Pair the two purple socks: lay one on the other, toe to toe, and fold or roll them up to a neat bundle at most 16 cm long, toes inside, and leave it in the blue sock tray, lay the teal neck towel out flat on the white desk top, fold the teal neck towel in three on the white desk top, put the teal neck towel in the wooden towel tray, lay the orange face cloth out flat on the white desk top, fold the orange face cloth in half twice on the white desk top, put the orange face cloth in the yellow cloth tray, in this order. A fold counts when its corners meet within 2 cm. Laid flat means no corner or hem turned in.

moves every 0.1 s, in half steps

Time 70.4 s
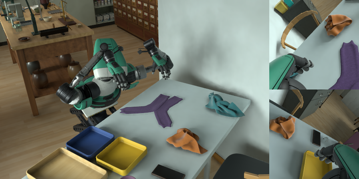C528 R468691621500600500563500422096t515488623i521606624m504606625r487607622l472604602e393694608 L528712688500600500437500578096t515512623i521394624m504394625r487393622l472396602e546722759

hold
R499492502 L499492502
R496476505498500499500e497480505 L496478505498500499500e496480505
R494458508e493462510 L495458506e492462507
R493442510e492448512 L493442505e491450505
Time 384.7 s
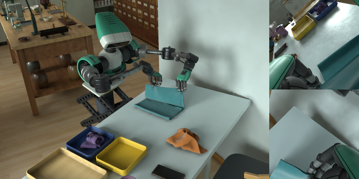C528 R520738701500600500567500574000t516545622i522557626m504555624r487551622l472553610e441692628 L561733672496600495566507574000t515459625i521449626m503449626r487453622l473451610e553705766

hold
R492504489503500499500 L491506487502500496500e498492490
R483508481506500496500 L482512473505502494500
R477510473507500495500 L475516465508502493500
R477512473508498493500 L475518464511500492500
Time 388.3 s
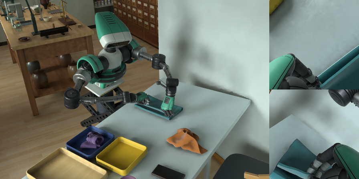C528 R500759677527591531561458568000t516545622i522558626m504555624r487552622l472553610e394713625 L539759644527592529561461568000t515459625i521449626m503450626r487453622l473451610e531704726

R492500494 L495500496
hold
R498500499
hold
hold
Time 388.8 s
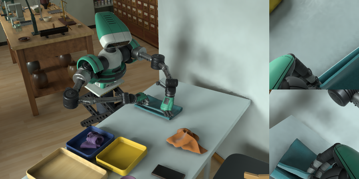C528 R499759676528590532560457567000t516545622i522558626m504555624r487552622l472553610e393713625 L539759643527591530561459568000t515459625i521449626m503450626r487453622l473451610e529703724

R496498498 L499500497
R495498496498500499500
R495498496 L499500497
R495500497t501514494i498486495m500497499 L500500500t503472487
R496500498t501509496i498489496m500498499 Lt502479491i499512495m501505497r500498500l499498500
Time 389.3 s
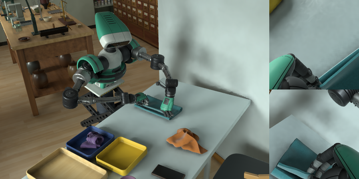C528 R498759675528591532560458568000t516545622i522558626m504555624r487552622l472553610e392713625 L539760643527591530561459568000t515459625i521449626m503450626r487453622l473451610e528703724

R498498499t500506498i498491497m500499500 Lt501492496i500502498m501499498r500494500l499494500
Rt500503499i499492497 L500498500t500502499i500496499m501495499r500490501
Rt500502500i500493498m500500501 Lt500503499i499496499m500495499r500493500l501494500
Rt501500500i500494498m500501500 Lt500504500i499497499m500496500l500495500
Rt501500500 Lt500504500i499497500m500496500r500498499l500496500
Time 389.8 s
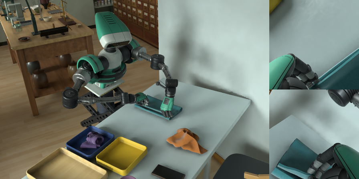C528 R498759675528591532560458568000t515543623i522557626m504556625r487552622l472553610e391713625 L539760643527591530561459568003t515462624i521444625m504444625r487444622l473443609e528703724

Rt501498501i499497499m500501500r500502500l500502500 Lt500504500i500496500m500496500r500496500l500495500
R498498499t500495501i499500499m500502500r500505500l500505500 L498498499m500497500r500496500
Rt500489502i500506500m500507501r500511500l500511500e499490497 L498496499t500505500i501496500m500496500r500494500l500494500
R498496499t500493501i500503500m500503501r500507500l500505499 Lt500503500r500497500l500497500
R499496497t500490501i500508501m500507501r500508500l500508500 L498496499t500505500i500495500m500495500r500495500l500495500
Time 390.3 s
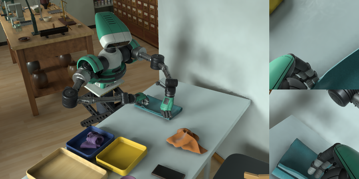C528 R498759675528591532560458568012t515534624i521560625m504561625r487560622l472562610e391712625 L539759642527591530561459568014t515468624i521439625m504439625r487438622l472436610e528703724

R497496496t500497500i500502500m500501500r500503500l500503500 L499494497t500502500i500497500m500497500r500498500l500498500
R495496496t500494500i500506500m500506500r500506500l500508500 L495494496t500505500i500496500m500495500r500495500l500495500
R494494495t500499500i500501500m500501500r500502500l500502500 L494494495t500503500m500497500r500497500l500497500
R495492493t500495500i500505500m500505500r500505500l500505500 L493494492t500505500i500496500m500496500r500496500l500496500
R493492492t500498500i500501500m500501500r500502500l500501500 L494492490t500503500
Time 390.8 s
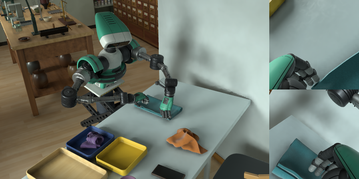C528 R497758674528591532560458568022t515528624i521566626m504566626r487566622l472568609e390711625 L538758641527591530561459568024t515473624i521434625m504433625r487433622l472431610e527703722

R492490489497500501500t500496500i500504500m500504500r500504500l500504500 L491488487497500501500t500503500i500497500m500497500r500497500l500497500
R488486488496500503500t500499500i500501500m500501500r500501500l500502500 L488484483495498502500t500503500i500497500r500497500l500497500
R486480487496500505500t501497500i500503500m500503500r500503500l500503500 L487482485493500505500m500498500
R486478489493502505500 L490480488491500509500t500503500i500497500m500497500r500497500l500497500
R486472493492504507500t500496500i500504500m500504500r500504500l500503500 L498472495488496510500
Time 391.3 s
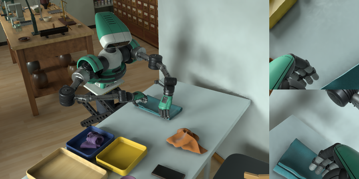C528 R494754670526592528562461569030t515524624i521569626m504570626r487570622l473572609e387708626 L535755638524593527562464570033t515477624i521429625m504430625r487429622l472427610e525702721

R486464502492508507500t500498500i500502500m500502500r500501500l500502500 L505464498486490511500t500503500i500497500m500497500r500497500l500497500
R484454510494516508500t500496500i500504500m500504500r500504500l500504500 L510452503485484513500t500503500i500497500m500497500r500497500l500497500
R482452514495520506500 L512448503485480513500e540484537
R487466509496514505500 L507462503489486508500
hold
